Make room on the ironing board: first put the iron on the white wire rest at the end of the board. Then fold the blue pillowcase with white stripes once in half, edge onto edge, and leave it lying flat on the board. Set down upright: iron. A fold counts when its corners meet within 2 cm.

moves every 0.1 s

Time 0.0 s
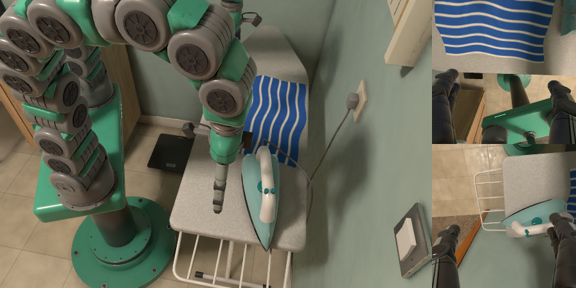C548 R507637351500600500522500598126t500425646i512574647m488574647e448557370 L514642465500600500478500402126t500575645i512426647m488426647e453564480

hold
R503502503500503500500t500506500i500494500m500494500
R508504508500507500500t500512500i500489500m500489500
R512506512501511501500i500489500m500489500
R514508514501515501500t500510499i500490499m500490499
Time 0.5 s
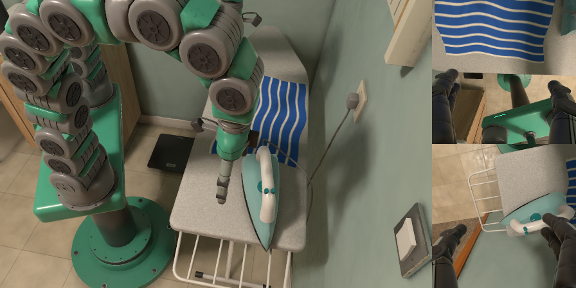C548 R511639355499600501534500594109t500436646i512563647m488563647e451557372 L514642465500600500478500402126t500575645i512426647m488426647e453564480

R514508514501517500500t500507500i500489500m500489500
R513507513501518500500t500506500i500489500m500489500
R512507512501518500500t500505500i500488500m500488500
R512507512501518500500t500506500i500489500m500489500
R512507511501518500500t500507500i500489500m500489500
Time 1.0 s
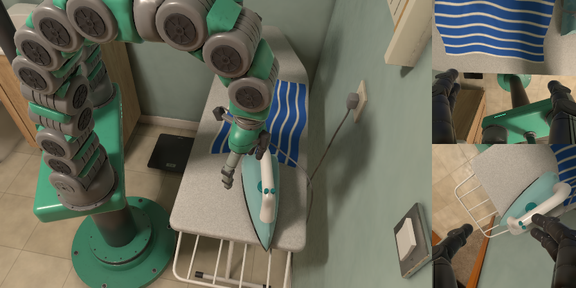C548 R518643362499600502564499577084t500445646i512546647m488546647e459559377 L514642465500600500478500402126t500575645i512426647m488426647e453564480

R511507511501518501500t500508500i500488500m500488500
R510507510501518501500t500509500i500495500m500495500
R510508510501518500500t500509500i500495500m500495500
R510508510501518500500t500509500i500497500m500497500
R510508510501518500500t500508500
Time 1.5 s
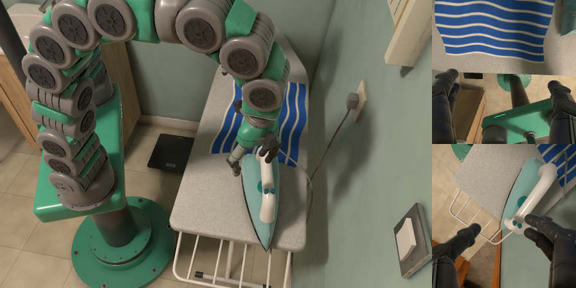C548 R524647367499600504586499551062t500458646i512537647m488537647e465562381 L514642465500600500478500402126t500575645i512426647m488426647e453564480

R510509510501518500500t500503499i500494499m500494499
R510509510501518500500t500512498i500488498m500488498
R510509510501518501500t500503500i500498500m500498500
R510510511501518501500t500501500i500503500m500503500
R511513512501518500500
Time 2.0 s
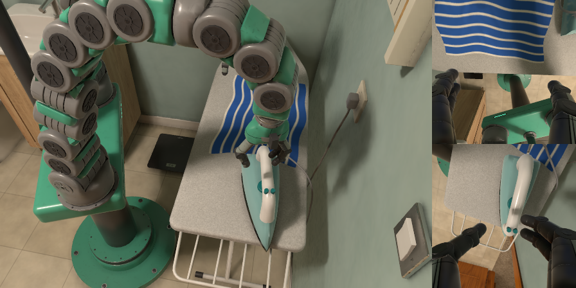C548 R530652373499600506598500518051t500464645i512533646m488533646e471565385 L514642465500600500478500402126t500575645i512426647m488426647e453564480

R511515512501518500500
R511514510501516500500
R510513509501512500500
R507509506501507500500
R503504503
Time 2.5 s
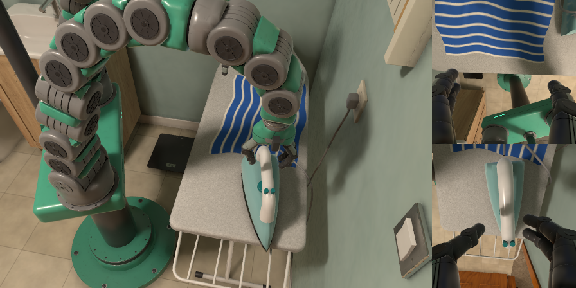C548 R534659378500600508600500496055t500463645i512535646m488535646e476569388 L514642465500600500478500402126t500575645i512426647m488426647e453564480

R500501500500501499500
R500500500
R500500500500500500500
R500504500t500502500i500499500m500499500
R500510500t500507499i500495500m500495500
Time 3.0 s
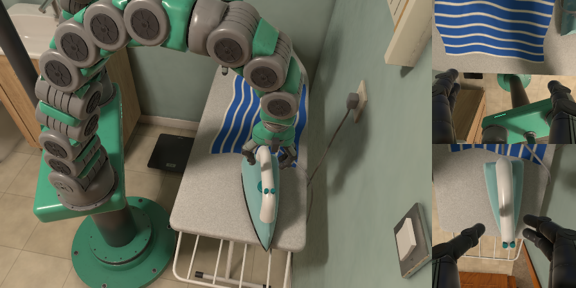C548 R534660378501600508600500495054t500464645i512535646m488535646e476569388 L514642465500600500478500402126t500575645i512426647m488426647e453564480

R501515500t500502500i500498500m500498500
R502518500500499500500t500508499i500494500m500494500
R502521500t500498501i500501501m500501501
R501522500t500497501
R500521500500499500500i500503500m500503500
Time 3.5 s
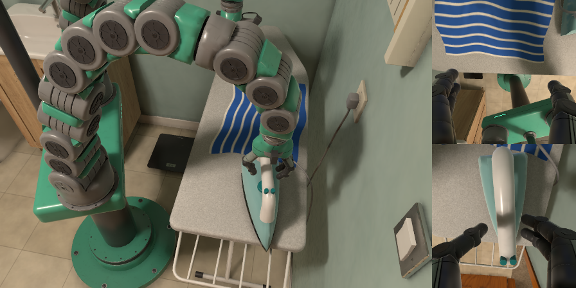C548 R535671378500600508600500496050t500466646i512533647m488533647e480573387 L514642465500600500478500402126t500575645i512426647m488426647e453564480

R501518500
R501514500e504507504
R501511500
R500507500
R500503501
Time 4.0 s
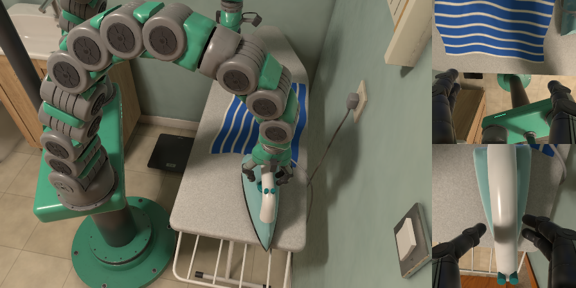C548 R535677378500600508600500497052t500465646i512534646m488534646e482577388 L514642465500600500478500402126t500575645i512426647m488426647e453564480

hold
R500500500t500504500i500497500m500497500
Rt500505500i500495500m500495500
Rt500505500
Rt500506500i500495500m500495500
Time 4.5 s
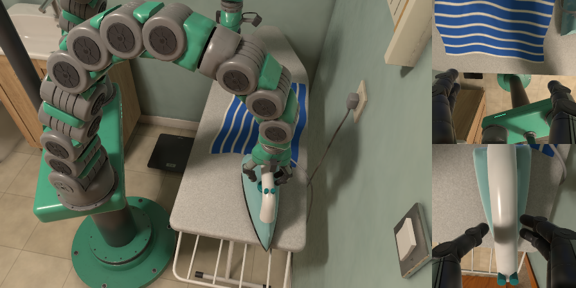C548 R535678378500600508600500497044t500469646i512530646m488530646e482577388 L514642465500600500478500402126t500575645i512426647m488426647e453564480

Rt500506500i500495500m500495500
Rt500506500i500495500m500495500
Rt500506500i500495500m500495500
Rt500506500i500495500m500495500
Rt500506500i500495500m500495500
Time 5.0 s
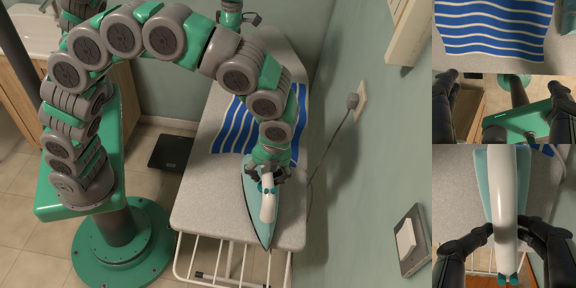C548 R535678378500600508600500497028t500478646i512523646m488523646e482577388 L514642465500600500478500402126t500575645i512426647m488426647e453564480

Rt500506500i500495500m500495500
Rt500506500i500495500m500495500
Rt500506500i500495500m500495500
Rt500506500i500495500m500495500
Rt500506500i500495500m500495500
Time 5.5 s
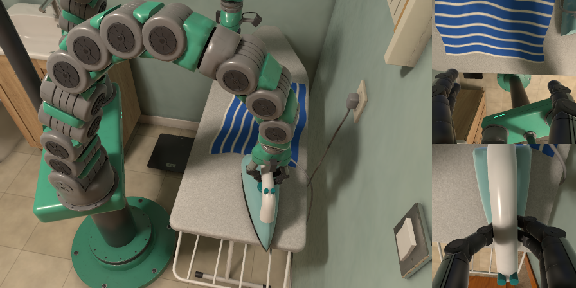C548 R535678378500600508600500497013t500486646i512516646m488516646e482577388 L514642465500600500478500402126t500575645i512426647m488426647e453564480

Rt500500499i500495500m500495500
Ri500495500m500495500
Ri500501500m500495500
Rt500503499i500499499m500500499
Rt500515494i500491496m500492496
Rt500525488i500481492m500484492
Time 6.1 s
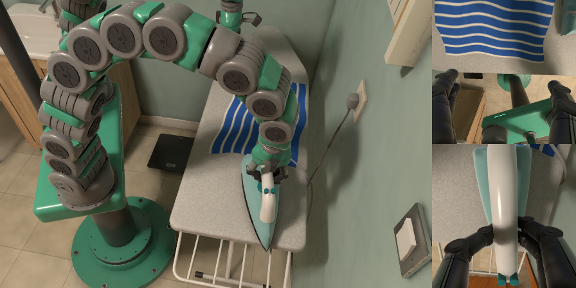C548 R535678378500600508600500497007t500488645i512513646m488512646e482577388 L514642465500600500478500402126t500575645i512426647m488426647e453564480

Rt500529483i500477489m500478489
Rt500526485
Rt500520488i500479490m500480490
Rt500516491i500483492m500484492
hold
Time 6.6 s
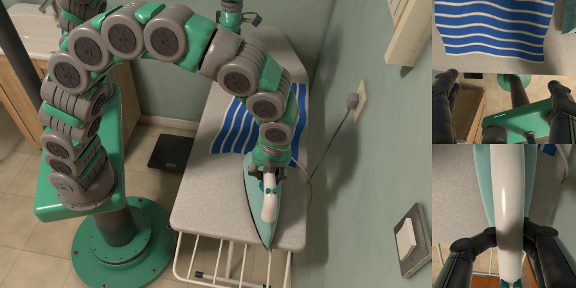C548 R535679378500600508600500497000t500498641i512505643m488505643e483577388 L514642465500600500478500402126t500575645i512426647m488426647e453564480

hold
R500492500t500517490
R500487500
R500483500
R500481500
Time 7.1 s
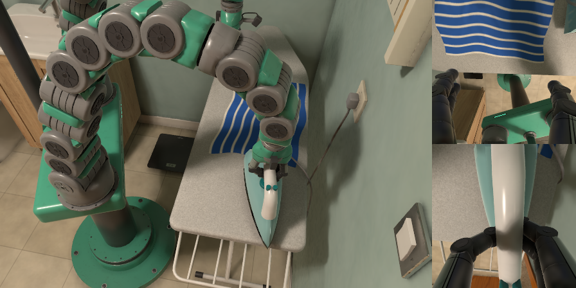C548 R535674378500600508600500497000t500498641i512505644m488505643e482576388 L514642465500600500478500402126t500575645i512426647m488426647e453564480

R500477500
R500478499
R500486499
hold
hold
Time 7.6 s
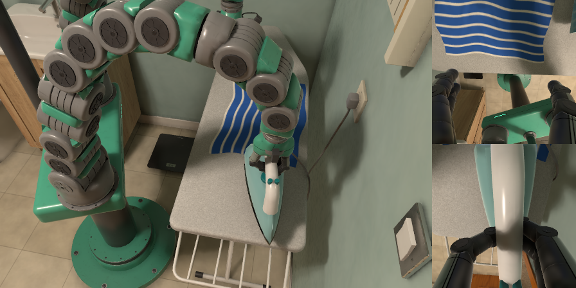C548 R535669378500600508600500497000t500498641i512505644m488505643e480573388 L514642465500600500478500402126t500575645i512426647m488426647e453564480

hold
hold
hold
R500496500
R499496498500498500500
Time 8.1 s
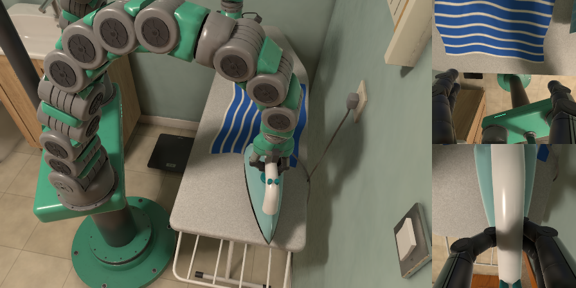C548 R535669378500600508600500497000t500498641i512505644m488505643e480573388 L514642465500600500478500402126t500575645i512426647m488426647e453564480

R495496493500495500500t500516491i500483491m500484492
R492496487500492499500
R490496484500489499500
R489495483499486500500
R489495482500484500500
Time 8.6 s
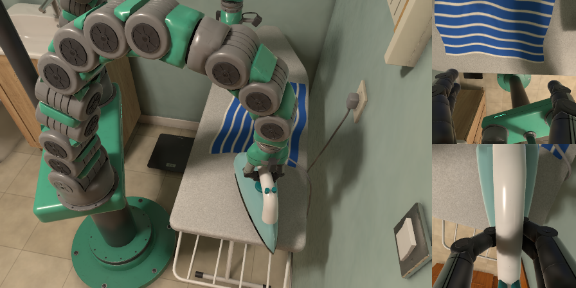C548 R530668370499600508599500517000t500498641i512505644m488504643e477572383 L514642465500600500478500402126t500575645i512426647m488426647e453564480

R489496481500482500500
R490496482500481500500
R490495483500481500500
R490496484499482500500i500482491m500484492
R490496484500482500500
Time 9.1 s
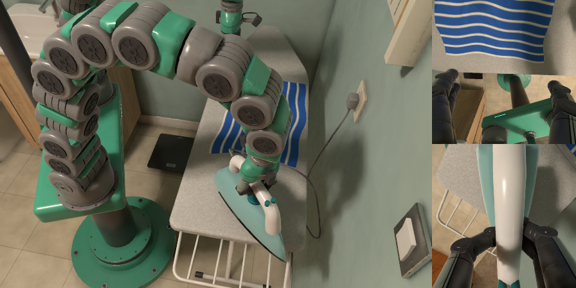C548 R525668361496600507587500549000t500498642i512505644m488504643e474571375 L514642465500600500478500402126t500575645i512426647m488426647e453564480

R490496484500481500500
R491496485500481500500
R491495485500481500500
R490495484500481500500
R490496484500481500500
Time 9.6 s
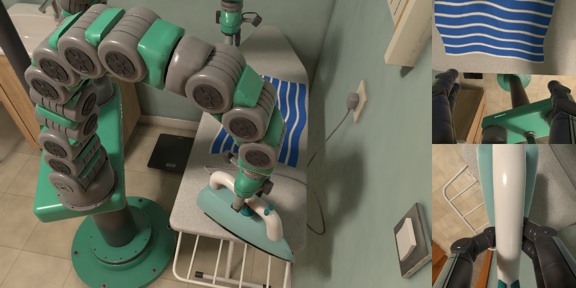C548 R519668352494600505564500576000t500498642i512505644m488504643e470571367 L514642465500600500478500402126t500575645i512426647m488426647e453564480

R490496484500482500500
R490496484500482500500
R489496483500481500500
R488495481500481500500
R487496479500482500500
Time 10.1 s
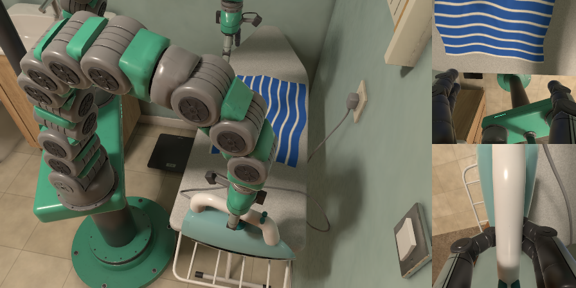C548 R513668342492600503534500594000t500498642i512505644m488504643e465571360 L514642465500600500478500402126t500575645i512426647m488426647e453564480

R486498477500484500500
R486501477500487500500
R488508481t500517491i500482490m500483491
R491514487499498500500
R494518493
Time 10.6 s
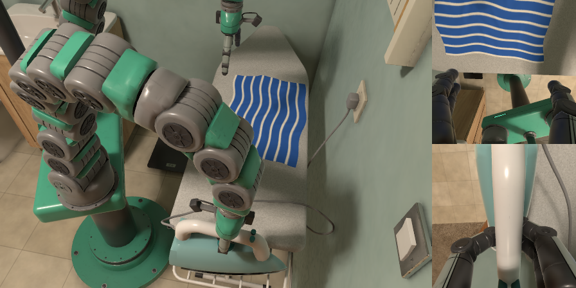C548 R506674333492600501520501598000t500498642i512505644m488504643e460573352 L514642465500600500478500402126t500575645i512426647m488426647e453564480

R498517498
R501514500e506507498
R500512500e505506499
R500510500e504505498
R500507500e503504498
